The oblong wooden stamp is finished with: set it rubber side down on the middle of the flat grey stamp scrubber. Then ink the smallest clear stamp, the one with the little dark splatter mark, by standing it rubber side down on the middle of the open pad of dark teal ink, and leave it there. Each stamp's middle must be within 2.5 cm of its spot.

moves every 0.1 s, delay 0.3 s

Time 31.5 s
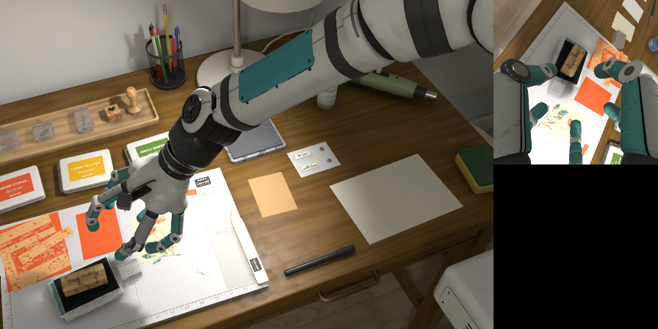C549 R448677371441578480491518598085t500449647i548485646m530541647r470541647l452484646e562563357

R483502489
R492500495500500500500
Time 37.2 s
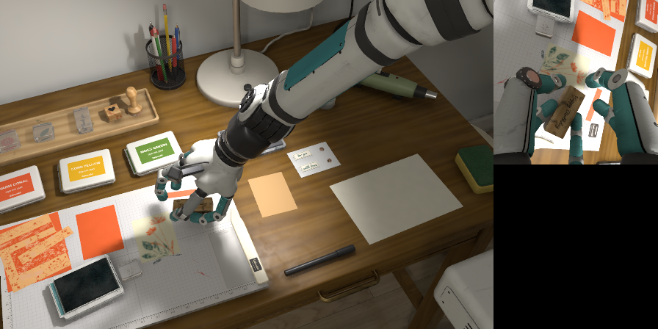C549 R474688398442581500525518595052t500466646i532490647m520527646r480528647l467488646e569560365

R524500543500511500500
R522501544501511500500
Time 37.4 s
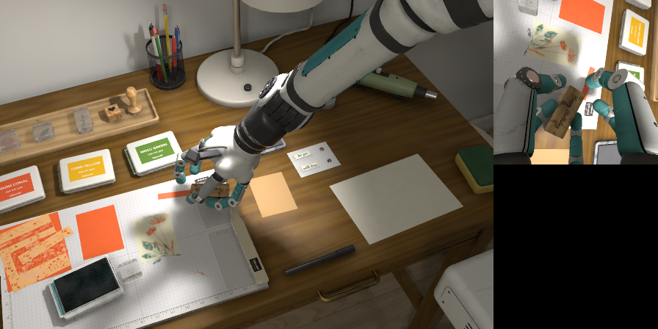C549 R479688404442581503531518593051t500466646i532490647m520527646r480528647l467488647e570560366

R520501546501510500500r499493498l504506498
R517502547500510500500l504507498
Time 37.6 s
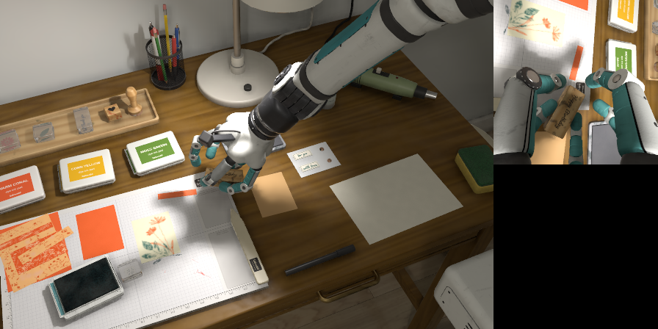C549 R486689417443582509540519590051t500466646i532490647m520527646r481528647l467488647e574560371

R514503546500510500500
R511503543501509501500l504507498
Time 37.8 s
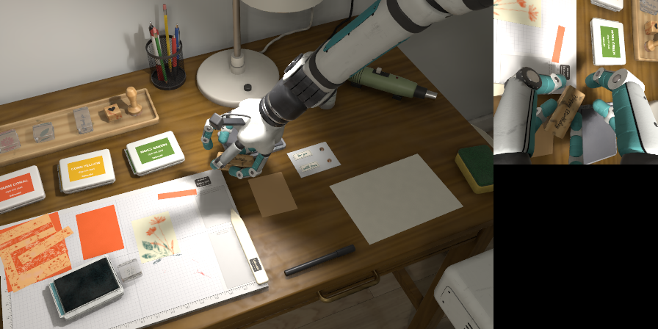C549 R490689427444581514547518586051t500466646i532490647m520527646r481528646l467488647e576561375

R510505537501508501500
R507509525501506500500l505507498
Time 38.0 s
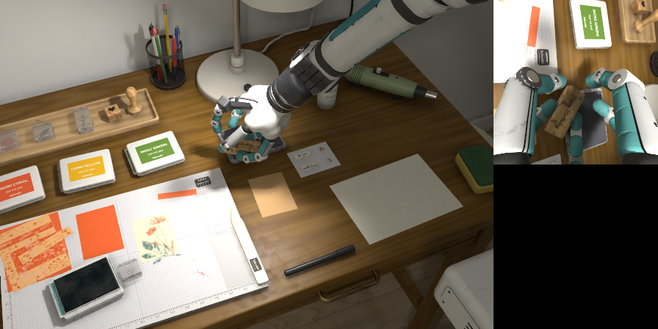C549 R493690435445582517552518583051t500466646i532490647m520527646r481528646l467488647e576562377

R504512514501503500500r498493499
R502510505l505508498
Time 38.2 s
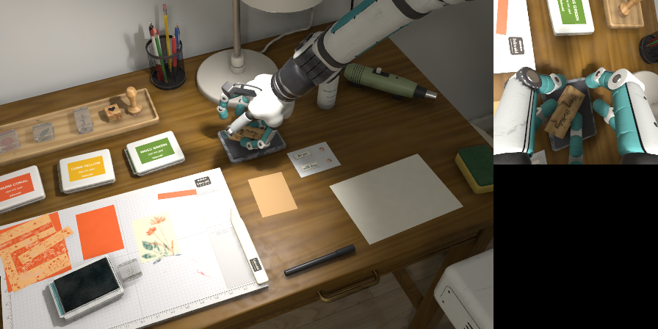C549 R496692447445581521558519579051t500466646i532490647m520527646r481528646l467489647e577565383

R501505502
R502502500
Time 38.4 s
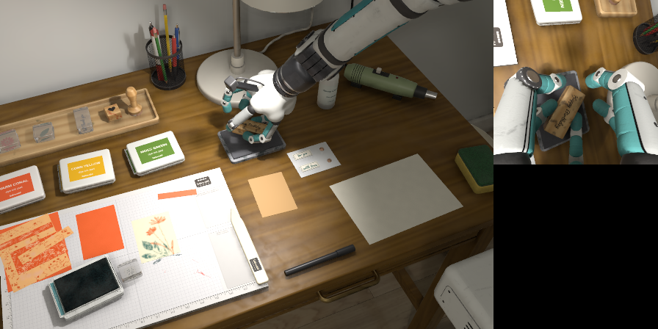C549 R496694450446581523560518578051t500466646i532490647m520527646r481528646l467489647e576567384

R502500499r498492498
Rl504508498
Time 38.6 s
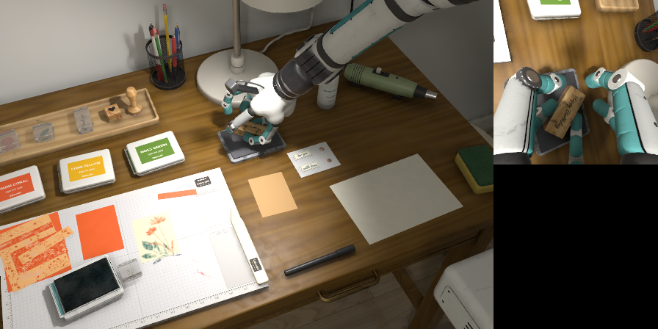C549 R496696451446581523561518578052t500466646i532490647m520527646r480528647l468489647e576569386

hold
Rr497492499
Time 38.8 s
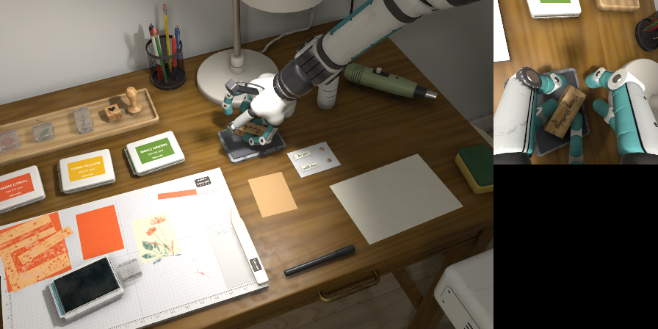C549 R497697451446581523561518578051t500466646i532490647m520527646r481528647l468489647e576569386

Rl504509498
Rt500496500i503499500m502504500r494495499l500508498
R500499500i504498500r493496499l499507498
R499498500i503499500
R499498500t500495500i505498500m503504500r492498499l496506499
R498497501t500497500i503499500m502502500
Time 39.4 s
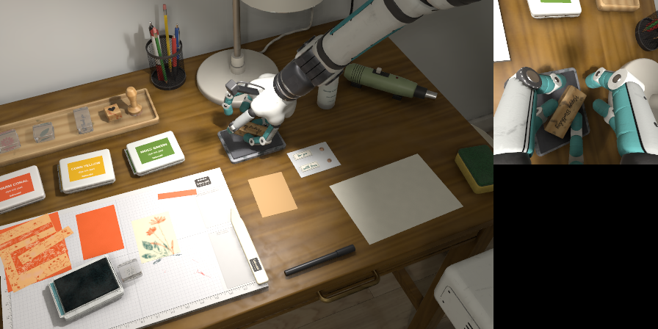C549 R497697451446581523561518578054t500465646i533489647m521528646r480528647l467489646e575569386

R498496501t500495500i505498500m503505500r492501499l494504499
R498496501t500493500i507498500m505506500r491504499l491501499
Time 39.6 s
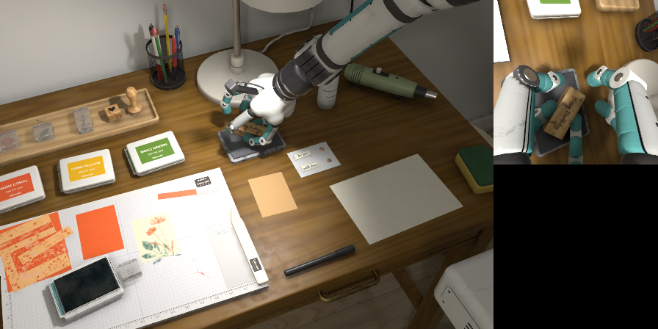C549 R496696451446581523561518578058t500462646i536488647m522530646r478530646l465490646e575569386

R498496501t500490500i510497499m506508500r490508499l488499499
R499495500i508497500m505507500r491508500l488498500
